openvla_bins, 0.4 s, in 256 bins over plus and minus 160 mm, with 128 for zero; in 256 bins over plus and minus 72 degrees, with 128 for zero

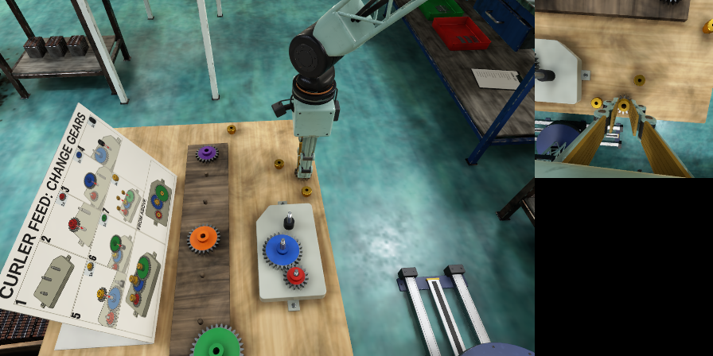R 98 -33 893, 0 62 79, 0 -79 62, 26. Base. Camera 719, -1 -62 -78

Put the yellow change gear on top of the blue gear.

128 114 111 128 128 128 26 128 128 128
